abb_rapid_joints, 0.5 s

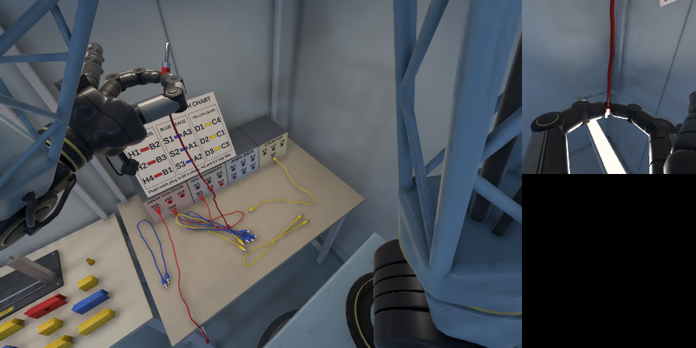R joints -33 16 11 124 101 -105 -129, 552 94 761, 43 -90 3, 90 43 0, 6, tips 0 -17 158, 30 127 155, 0 12 161, -30 126 156. Torso joints 817. Camera 142 217 952, 51 -42 -75, -64 -77 0
MoveAbsJ [-32.9,16.0,11.0,124.3,100.8,-105.2,-128.6], vmax, fine, tool0;
g_MoveTo 5.8;
Set_thumb [0.0,-17.2,158.1];
Set_index [30.3,126.7,154.6];
Set_middle [0.0,11.9,160.8];
Set_ring [-30.3,125.6,156.1];
Set_torso [817.4];

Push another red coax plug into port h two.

g_MoveTo 0.0;
Set_thumb [0.0,-1.4,147.9];
Set_index [30.3,126.7,154.5];
Set_middle [0.0,-13.9,142.6];
Set_ring [-30.3,125.9,155.9];
